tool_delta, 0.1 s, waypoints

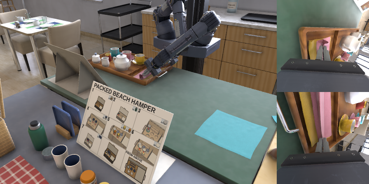R 152 664 1512, -53 72 44, -56 -69 46, 2. L 21 663 1353, -53 72 44, -55 -69 47, 2. Base. Camera 711, -2 51 86, 100 3 0

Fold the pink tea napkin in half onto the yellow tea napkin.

R500497501497500500498 L501497501497500500500 B500501500
